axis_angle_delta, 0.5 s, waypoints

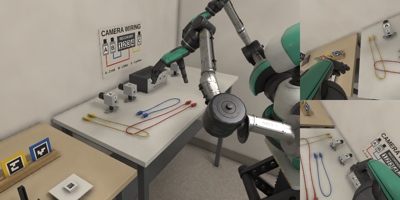R 369 -468 373, 0 0 -100, 100 0 0, 96, tips 15 -12 123, 21 106 124, 4 106 125, -13 107 122, -28 104 102. L 490 -81 296, 0 0 -100, -100 0 0, 96, tips 15 12 123, 21 -106 124, 4 -106 125, -13 -107 122, -28 -104 102. Base. Camera 486 762 612, 9 -90 -43, -100 -10 0

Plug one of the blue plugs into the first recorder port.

right position: 0.0 0.0 0.0; gripper: 7.1; index: -0.5 0.0 0.0; middle: 0.2 -6.3 -4.7; ring: 0.2 -6.7 -5.2; little: 0.7 -6.6 -3.8
left position: 0.0 0.0 0.0
base: 0.0 0.0 0.0
